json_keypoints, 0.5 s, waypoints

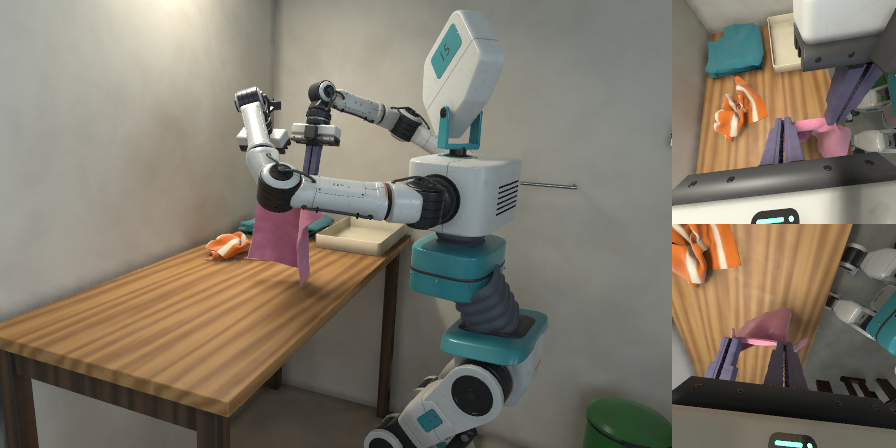R 428 151 1072, -6 28 -96, -98 -21 0, 4. L 515 176 1076, 11 -55 -83, -98 -21 1, 4. Base. Camera -400 1242 1290, 54 -81 -23, -82 -56 4
{"right": {"points": [434.7, 117.6, 1187.3, 439.5, 153.7, 1072.4, 416.3, 148.6, 1072.3]}, "left": {"points": [501.4, 241.4, 1175.6, 503.1, 173.0, 1076.2, 526.8, 178.1, 1076.1]}, "base": [0.0, 0.0, 0.000]}

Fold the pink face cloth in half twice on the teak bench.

{"right": {"points": [442.8, 78.6, 1164.4, 448.9, 112.2, 1048.7, 424.6, 106.9, 1048.6]}, "left": {"points": [509.7, 198.2, 1152.4, 514.1, 131.3, 1052.3, 534.8, 135.9, 1052.4]}}
